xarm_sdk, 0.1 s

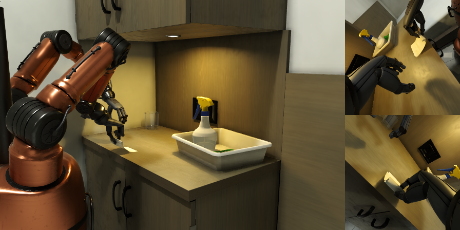R 405 129 48, 12 0 -99, 99 1 12, 0, tips 13 31 104, 14 43 104, 5 37 57, -8 35 51. L 480 283 93, 0 0 -100, -34 94 0, 45, tips 13 -10 104, 18 -68 105, 4 -68 105, -10 -68 102. Camera -165 -1016 381, 59 79 -17, 80 -60 -1
right.set_servo_cartesian([405.2, 129.3, 48.3, 172.9, 0.3, 90.5])
right.set_gripper_position(0)
right.move_thumb(13.0, 31.2, 103.5)
right.move_index(14.2, 43.5, 104.5)
right.move_middle(5.5, 36.6, 57.4)
right.move_ring(-8.5, 34.8, 51.2)
left.set_servo_cartesian([479.8, 282.7, 93.3, 180.0, -0.1, -160.0])
left.set_gripper_position(471)
left.move_thumb(12.8, -10.4, 104.0)
left.move_index(18.1, -67.8, 105.1)
left.move_middle(3.5, -67.7, 105.1)
left.move_ring(-10.4, -68.1, 102.2)

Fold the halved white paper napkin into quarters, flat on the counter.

right.set_servo_cartesian([415.2, 129.8, 60.0, 181.4, 0.1, 91.0])
right.move_thumb(13.0, 32.5, 103.2)
right.move_index(14.7, 42.4, 104.4)
right.move_middle(5.5, 36.6, 57.7)
right.move_ring(-8.4, 34.3, 51.6)
left.set_servo_cartesian([479.8, 282.8, 93.1, 180.0, -0.1, -160.0])
left.set_gripper_position(473)
left.move_thumb(12.6, -10.5, 103.9)
left.move_index(17.6, -67.8, 105.3)
left.move_middle(3.5, -67.0, 105.3)
left.move_ring(-10.4, -68.0, 102.2)
